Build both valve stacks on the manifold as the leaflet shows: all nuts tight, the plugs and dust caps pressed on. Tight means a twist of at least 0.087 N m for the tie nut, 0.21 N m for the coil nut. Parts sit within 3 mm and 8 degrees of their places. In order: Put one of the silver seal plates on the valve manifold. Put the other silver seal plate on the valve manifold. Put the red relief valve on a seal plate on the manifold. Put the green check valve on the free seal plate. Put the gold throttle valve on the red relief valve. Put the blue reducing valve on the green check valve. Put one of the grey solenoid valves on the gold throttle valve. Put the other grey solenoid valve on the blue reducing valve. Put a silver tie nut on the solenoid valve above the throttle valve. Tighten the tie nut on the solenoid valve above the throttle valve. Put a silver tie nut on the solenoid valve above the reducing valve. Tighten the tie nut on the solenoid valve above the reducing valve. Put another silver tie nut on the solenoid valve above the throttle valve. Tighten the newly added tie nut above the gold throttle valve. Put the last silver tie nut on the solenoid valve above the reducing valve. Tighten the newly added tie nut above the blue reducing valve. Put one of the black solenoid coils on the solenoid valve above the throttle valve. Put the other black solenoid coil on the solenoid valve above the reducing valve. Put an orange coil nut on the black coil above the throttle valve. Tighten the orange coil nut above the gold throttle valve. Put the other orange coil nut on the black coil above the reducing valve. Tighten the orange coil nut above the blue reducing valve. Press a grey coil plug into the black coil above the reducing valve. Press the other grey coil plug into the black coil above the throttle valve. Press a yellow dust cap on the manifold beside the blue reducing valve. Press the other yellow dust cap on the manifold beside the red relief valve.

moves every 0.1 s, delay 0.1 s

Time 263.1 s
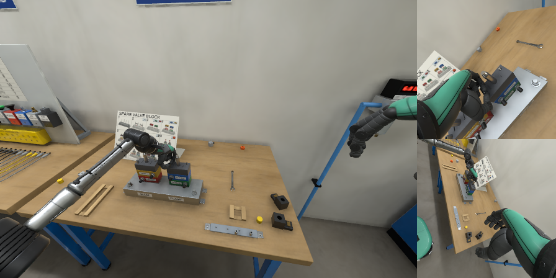C532 R575538296500600500441500581062t515508624i521585625m504585625r487585622l472588609e627536217 L457610371499600499444499417000t518461606i518440607m507456567r490460559l479461553e413573276

hold
Lm500499498l500499499
Lt501484489i503515490r499499499l500499499
L501500500500500500500
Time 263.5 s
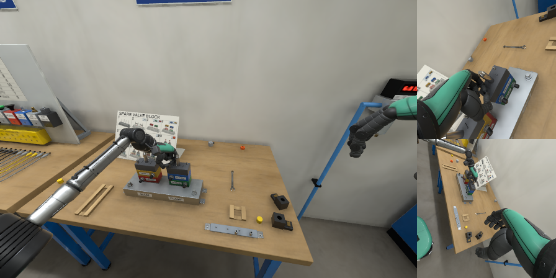C532 R575538296500600500441500581062t515508624i521585625m504585625r487585622l472588609e627536217 L457610371500600500436499423000t518462606i518441607m507456564r490459557l478459552e413573276

hold
Lm500499499r500498499
hold
Lt501490494i500509495r500499500
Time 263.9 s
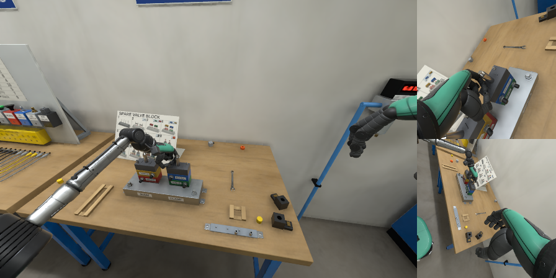C532 R575538296500600500441500581062t515508624i521585625m504585625r487585622l472588609e627536217 L456610371500600500435500424000t518461606i520441607m507455563r490457556l478459551e413573276

Lt500498499i500502499m500501501r500501500
Lt500501500i500499500
Lt501502500i501498500r500501500
Lt500502500i500497500
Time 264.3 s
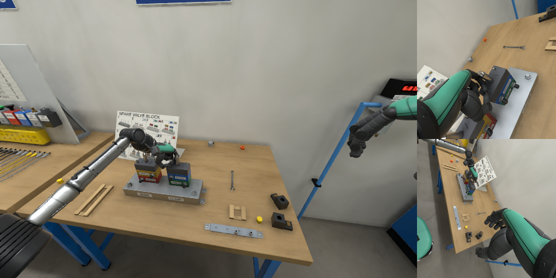C532 R575538296500600500441500581062t515508624i521585625m504585625r487585622l472588609e627536217 L457610371500600500435500424001t517463606i520440607m507456563r490458556l478459551e413573276

Lt501503501i500497500
Lt500507500i499495500m500500503r500501502l500501501
Lt500508500i498496500m500500506r500501504l500501503
Lt500506500i498497501m500500506l501503504
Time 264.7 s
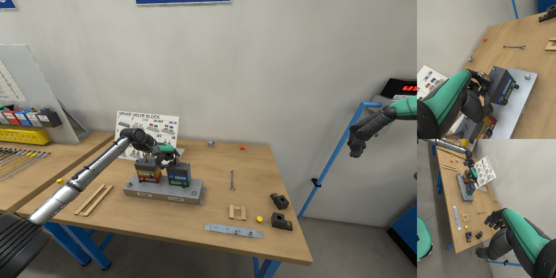C532 R575538296500600500441500581062t515508624i521585625m504585625r487585622l472588609e627536217 L457610371500600500436500423009t518470606i519435607m507456566r490459558l478460552e413573276

Lm500500506r500501506l501501505
L500499500500497500500m500501505
L500499500500490500500r500500504l500500502
L500500500500482501500r500500502l500500502
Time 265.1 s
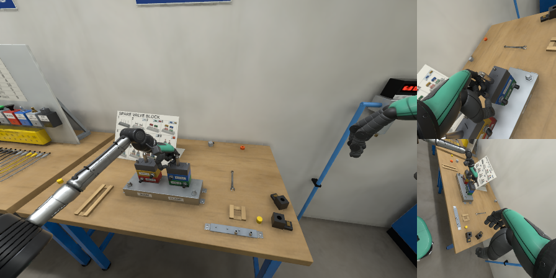C532 R575538296500600500441500581062t515508624i521585625m504585625r487585622l472588609e627536217 L457610371500600500440499420012t518472606i518434608m507457573r490460564l479461557e412574275

L501500500500473501500i499500500r500500502
L501501499500464500500l500500502
L501501499500454500500
L501500499500449500500
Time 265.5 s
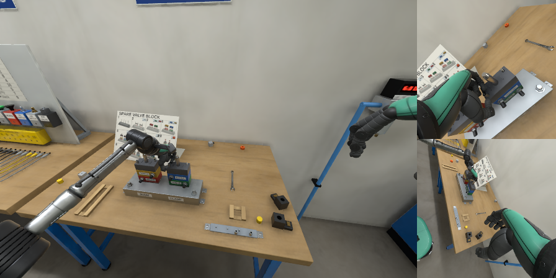C532 R575538296500600500441500581062t515508624i521585625m504585625r487585622l472588609e627536217 L457610371500600499486499401012t518472606i517434608m507457574r490460566l478461559e413577274

L501500500500450501500m500500501
L501500500500455501500
L501500499500464501500
L500500499500473501500
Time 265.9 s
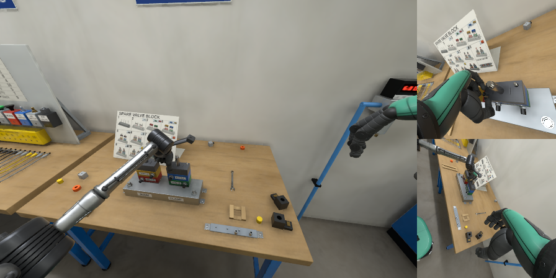C532 R575538296500600500441500581062t515508624i521585625m504585625r487585622l472588609e627536217 L457610370501600500547500412012t518472606i517434608m507457574r490460566l478461559e423578278

L499500499499482501500
L500500500499490501500t500495500i501505500
L500500500500496500500
Li501505500
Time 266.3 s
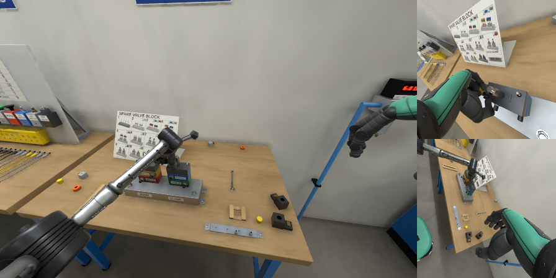C532 R575538296500600500441500580062t515508624i521585625m504585625r487585622l472588609e627536217 L457611370500600500563500422007t518469607i518437608m507457574r490460566l478461559e427578280

L500500499500500500500i501505500
Li500505500
Lt500498500i500505500
Lt500497500i500500499
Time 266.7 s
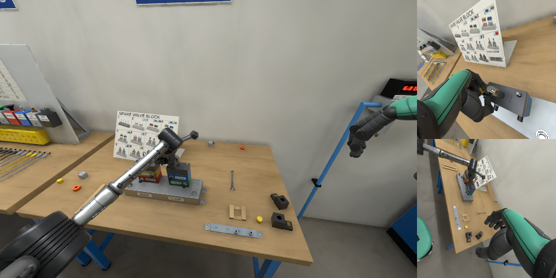C532 R575538296500600500441500581062t515508624i521585625m504585625r487585622l472588609e627536217 L457611370500600500563500422003t518467607i518441609m507457574r490460566l478461559e427578279

Lt500496500
Li500499499
Lt500500499i500502499
L500499500t500495496i501508496m500500498r500499498l501500498
Lt501493495i502511495m500500497r500500497
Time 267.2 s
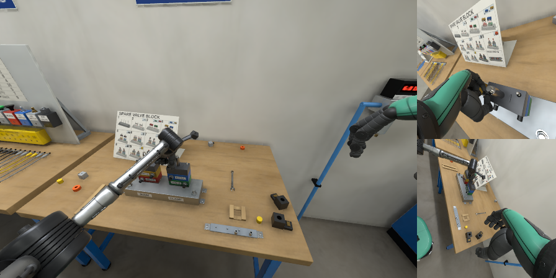C532 R575538296500600500441500581062t515508624i521585625m504585625r487585622l472588609e627536217 L457611370500600500563500422000t518464606i518441608m507457574r490460566l478461559e427578279

Lm500500497l501499497
Lm500500497r500500497
Lt501491495i502511494m500500497r500500497l501499498
Lt501489494i503513492m500500497r500500497l500500498
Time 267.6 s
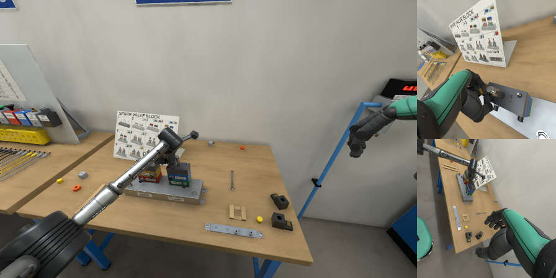C532 R575538296500600500441500581062t515508624i521585625m504585625r487585622l472588609e627536217 L457611370500600500563500422000t518464606i518442608m507457570r490460562l479460556e427578279

Lt501487493i503515491m500500497r500500497l500500498
Lt502486491i504516489m500500497l500500498
Lt502484490i504518488m500500497r500499497l500499498
L501499499500503500500t502483489i504519487m500500497l500499498
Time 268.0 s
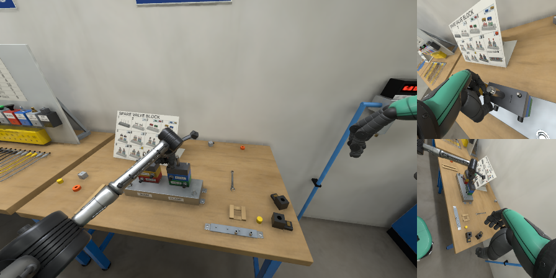C532 R575538296500600500441500581062t515508624i521585625m504585625r487585622l472588609e627536217 L457611370500600500563500422000t518464606i518442608m507457566r490460559l479460553e427578279

L500499499500510500500l500499498
L499499499500515500500m500499498r499499499
L499499499500518500500e483500494
L500499499500518500500t500485491i503517488r500499499l500499499
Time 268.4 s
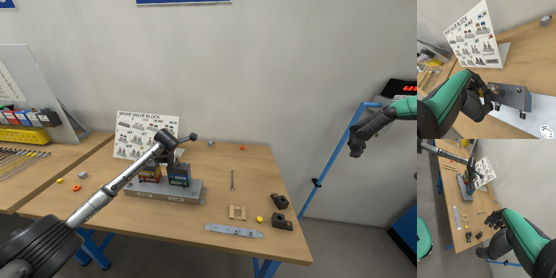C532 R575538296500600500441500580062t515508624i521585625m504585625r487585622l472588609e627536217 L456611370500600500547500412000t519463605i519442608m507456564r490458557l478459551e423578277

L501499500500518499500t500487493i503515490m500499499r500499499
L501499500500518499500t499490494i503513491
L501499500500518500500t499492495i502512492r500499499
L501499500500517500500t498494497i502510494
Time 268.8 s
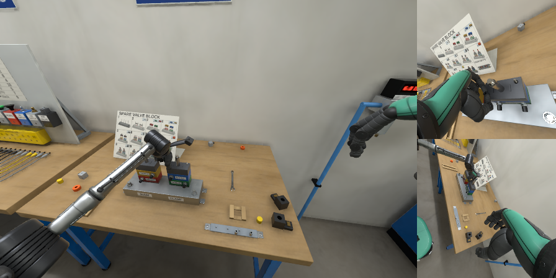C532 R575538296500600500441500581062t515508624i521585625m504585625r487585622l472588609e627536217 L457611370500600500523500403000t519463605i518442608m507455563r490458556l478458551e418578275

L501499500500517500500t499492495i503512492
L501499500500518499500t499491495
L500499500500518499500
L500499499500515500500
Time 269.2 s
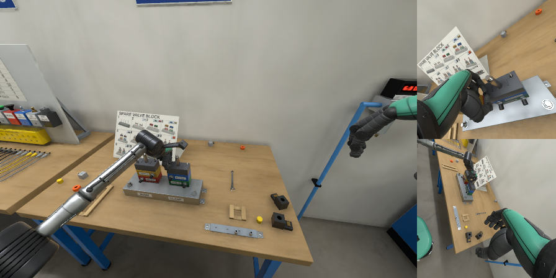C532 R575538296500600500441500581062t515508624i521585625m504585625r487585622l472588609e627536217 L457611371500600500498500400000t519463606i518442608m507455563r490457556l478458550e414578274

L500499499500508500500t499494497i502509494
Lt499493496i502511493
Lt500490495i503512492
Lt500488493i503514490
Lt501486492i504516489
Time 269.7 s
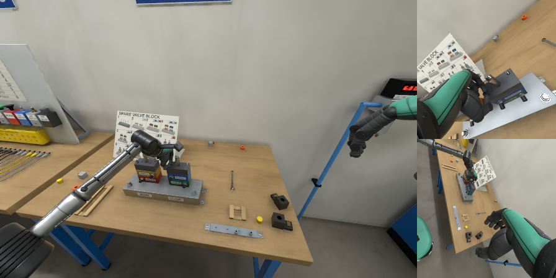C532 R575538296500600500441500581062t515508624i521585625m504585625r487585622l472588609e627536217 L457611371500600500490500400000t518463606i518442608m507455563r490457556l478458550e413577273

Lt500493496i502509495
Lt500501500i499500500
Li500499500
Lt500502500i500498500
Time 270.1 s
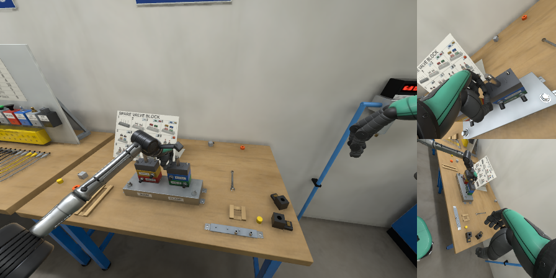C532 R575538296500600500441500581062t515508624i521585625m504585625r487585622l472588609e627536217 L457611371500600500490500400001t519464606i518442608m507455563r490457556l478458550e413577273

Lt500503501i500498500
Lt500503500i500497499
Lt499506501i499494499m500501504r500501504l500502503
Lt499505501m500501506r500501503l500501503
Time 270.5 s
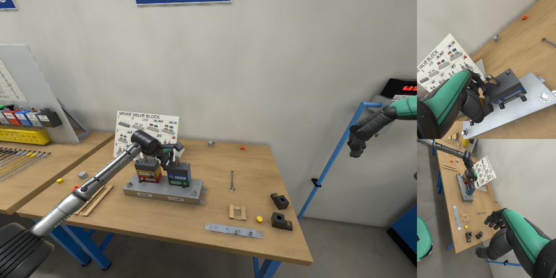C532 R575538296500600500441500580062t515508624i521585625m504585625r487585622l472588609e627536217 L457610370500600500490500400005t518467606i518439608m507455563r490457556l478458551e413577273

Lt499504500i499496500m500500506r500502507l501502506
Lm499500506r500501504l501501503
Lm499500505l500500502
Lm500501504r500500502l500500502
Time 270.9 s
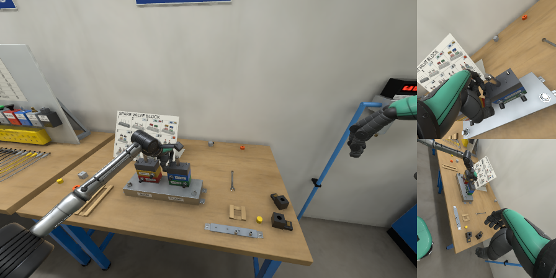C532 R575538296500600500441500581062t515508624i521585625m504585625r487585622l472588609e627536217 L457610370500600500491500400012t517472606i517434607m506456571r490459562l479460556e413577273

Lm500500502
Lm500500502r500500502
Lm500500501r500500502l500500502
Li500501500
L500500500500498500500
L500500500500491500500r500500501l501501501
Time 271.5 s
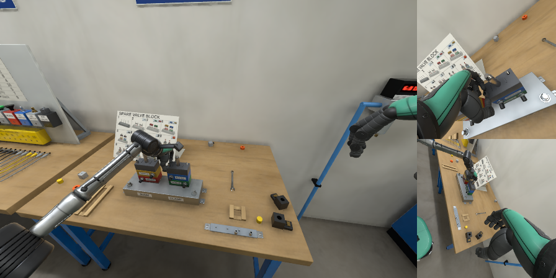C532 R575538296500600500441500581062t515508624i521585625m504585625r487585622l472588609e627536217 L456610371500600500491500400011t517472606i517434607m506457574r490459565l478460559e413577274

L500500500500480500500
L501500499500473500500e511500506
L501500499500471501500
L500499500500470501500
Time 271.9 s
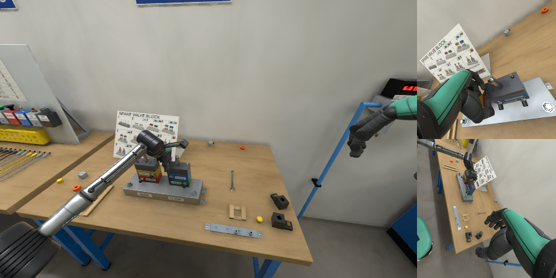C532 R575538296500600500441500581062t515508624i521585625m504585625r487585622l472588609e627536217 L457611370500600500520500402011t517472606i517434607m506457574r490459566l479461560e417578275

L501500499500470501500
L501500499500470501500t500495500i500505500
L501500499500470500500
L501500499500471500500
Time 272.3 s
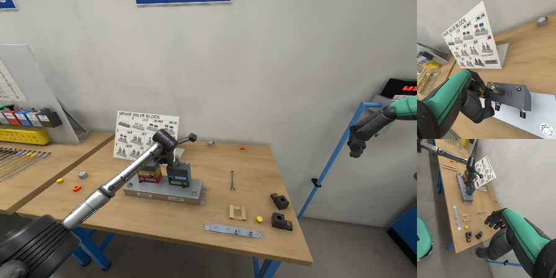C532 R575538296500600500441500581062t515508624i521585625m504585625r487585622l472588609e627536217 L457611370500600500559500419008t517470606i518436608m506457574r490459566l479461560e427578279

L500500499499472501500i501505500
L500500500499479501500i501505500
L501499500500490501500t500499500i501505500
Lt500497500i500505500
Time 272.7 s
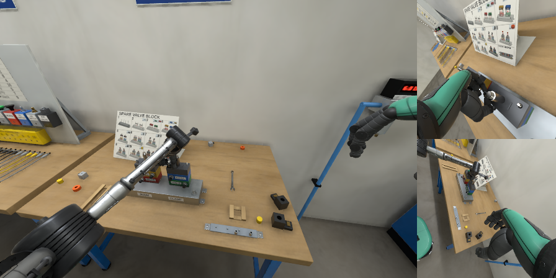C532 R575538296500600500441500581062t515508624i521585625m504585625r487585622l472588609e627536217 L457611370500600500583500444002t517466606i519442608m506457574r490459566l479461560e435575283

L500500499500500500500i499500500
Lt500497500i500499499
Lt500498498i501505497
Lt501491494i502513493m500500497r500500497l500500498
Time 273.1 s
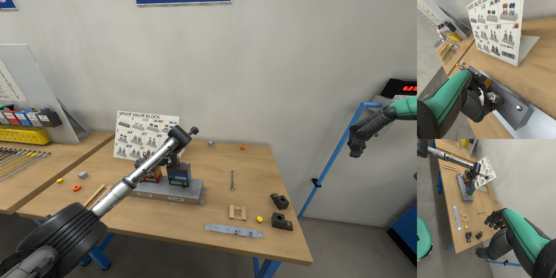C532 R575538296500600500441500580062t515508624i521585625m504585625r487585622l472588609e627536217 L457611370500600500583500445000t517464606i518441608m506457574r490459566l479461560e435575283

Lt502484490i504520488
L500499500500501500500t503483489i505520486m500500497l501500497
L500499499500508500500t503482489m500500497r500500497l501499497
L500500499500515499500m500500497
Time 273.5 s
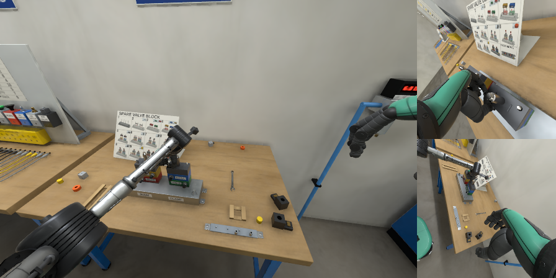C532 R575538296500600500441500581062t515508624i521585625m504585625r487585622l472588609e627536217 L457611370500600500582500443000t518464606i518443608m506456571r490459563l479461557e434576282

L500500500500519499500t502482489i505520486m500500497r500500497l500500498
L500500500500519500500m500500497r500500497l500500498e481502494
L500500500500519500500
L500500500500520500500m500500497r499499497l500499498
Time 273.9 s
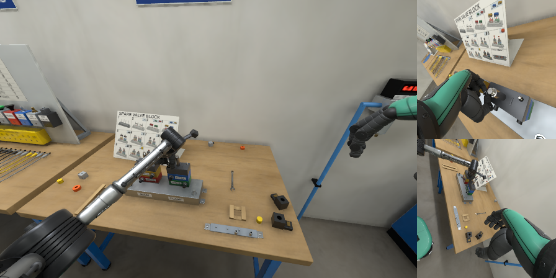C532 R575538296500600500441500581062t515508624i521585625m504585625r487585622l472588609e627536217 L456611370500600500565500424000t519464606i518443608m506456567r491460560l479460554e427577280

L500500500500520499500
L500500500500519500500
L501500500500519500500m500499498r500499498l500499498
L501500500500519500500
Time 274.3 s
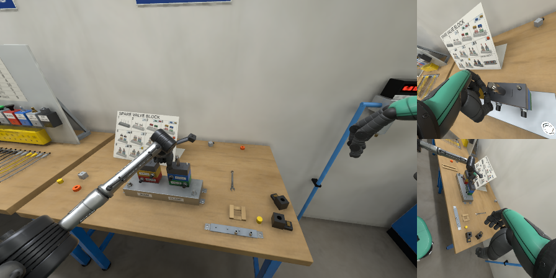C532 R575538296500600500441500581062t515508624i521585625m504585625r487585622l472588609e627536217 L456611370499600500541500409000t519464606i518443608m507456565r490459557l479460553e420578277

L501500500500519499500
L501500500500519499500
L501500500500520500500
L501500500500520500500
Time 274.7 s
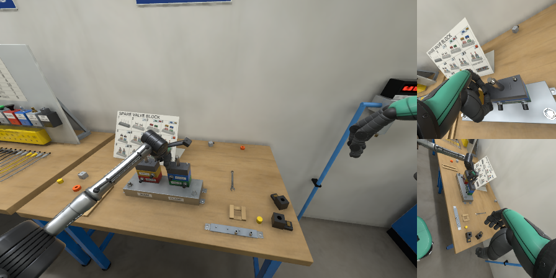C532 R575538296500600500441500581062t515508624i521585625m504585625r487585622l472588609e627536217 L456611371500600500515500401000t519464606i518443608m507455563r490458556l478459551e416578274

L501500500500519500500
L501500499500519500500
L501500499500519500500
L501500499500520499500
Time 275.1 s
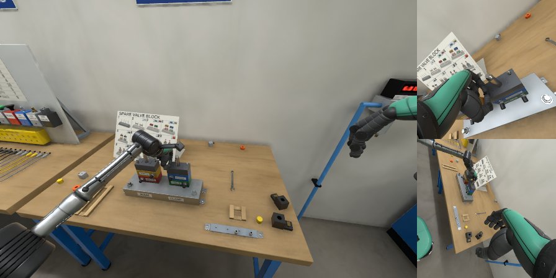C532 R575538296500600500441500581062t515508624i521585625m504585625r487585622l472588609e627536217 L456611371499600500486500401000t519463606i518443608m507455563r490458556l478459551e413577273

L502500499499520499500
L502500499499519500500
L502500499500519500500
L502500499500520500500
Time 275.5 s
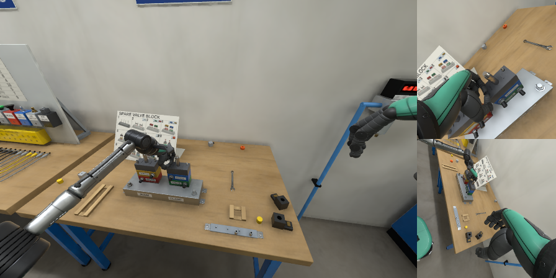C532 R575538296500600500441500581062t515508624i521585625m504585625r487585622l472588609e627536217 L456611371500600500460500408000t519463606i518443609m507455563r490458556l478459551e412576274

L502499499500520500500
L502499499500518500500
L502499498500512500500e500495504
hold
